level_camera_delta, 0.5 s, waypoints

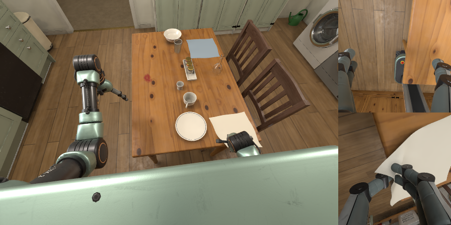R 335 755 217, 25 93 26, 3 -27 96, 0, tips 0 -8 146, 12 2 147, -12 4 148. L -296 605 395, 0 100 0, 99 0 12, 126, tips 0 75 145, 12 -74 147, -12 -74 147. Camera 1555, 0 88 47, 100 0 0

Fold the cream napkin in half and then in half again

R504479551466498495501t500511495i500493497m500489495
